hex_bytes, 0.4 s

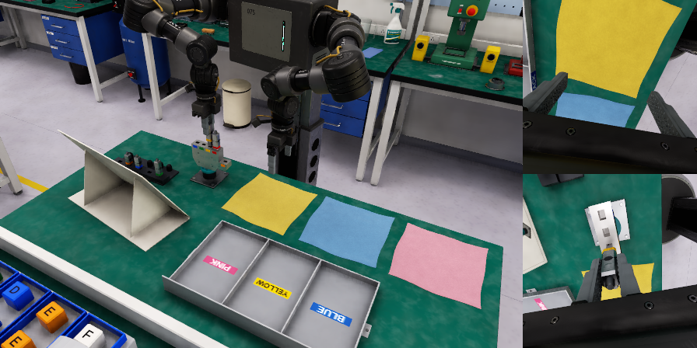R -177 709 1231, 0 100 0, 46 0 89, 21. L 71 742 1088, 0 100 0, 47 0 88, 110. Base. Camera 924, 1 59 81, 100 -1 0

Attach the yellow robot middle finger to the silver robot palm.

803802869800800800FFF800800800800800800000800800800
